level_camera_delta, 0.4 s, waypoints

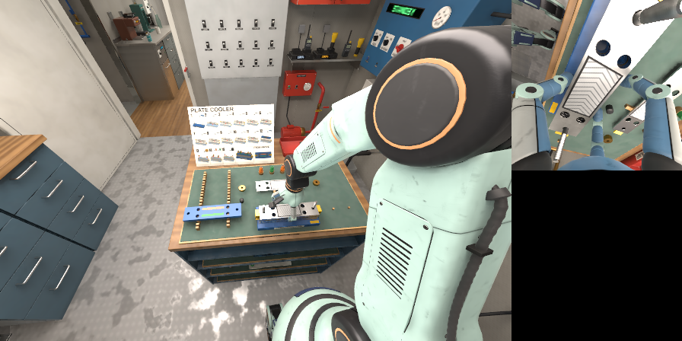R 127 609 336, 0 100 1, -9 -1 100, 73, tips 0 -47 147, 36 23 147, -36 23 147. Base. Head -5 49. Camera 680, 0 75 66, 100 0 0

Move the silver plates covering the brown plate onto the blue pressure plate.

R500500499500500500477t500521495i493482495m507482495 B500500500
